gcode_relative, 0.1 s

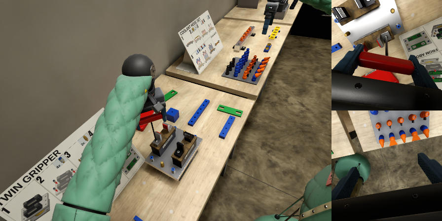R 513 -671 318, 0 0 -100, 0 -100 0, 110. L 702 94 259, 0 0 -100, 62 78 0, 83. Base. Camera 376 408 738, 45 -56 -70, -83 -54 -11

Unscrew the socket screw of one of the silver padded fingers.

T2 G91 G1 X0.0 Y0.3 Z-0.3 A-0.1 B0.0 C5.5 S60.1
